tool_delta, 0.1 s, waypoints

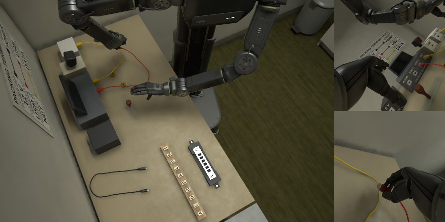R -257 1095 890, -11 99 4, 28 0 96, 11, tips 13 28 105, 21 51 105, 6 52 104, -9 36 47, -18 35 43. L -116 1054 576, -72 67 -17, 69 72 -9, 81, tips 13 10 103, 18 -89 104, 3 -90 105, -11 -90 102, -24 -88 86. Base. Camera 1198, 1 91 42, 100 -1 0

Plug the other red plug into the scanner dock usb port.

R528481512504500472489t504522491i497488495m499491496r500500500l500500500 L501500500t500500500i500500500m500500500 B500500500
